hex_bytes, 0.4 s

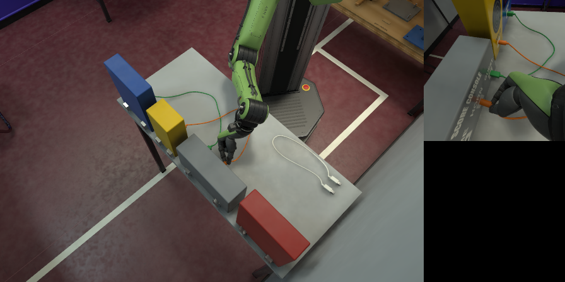R 22 977 401, -3 73 -68, -59 54 60, 0, tips 14 40 125, 16 58 125, 7 44 69, -10 41 61. Camera 1029, -3 90 44, 100 3 0

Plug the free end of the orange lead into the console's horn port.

7D68017EC7F27F580DE357F46DB8247DD8E08228017F48398007F0844
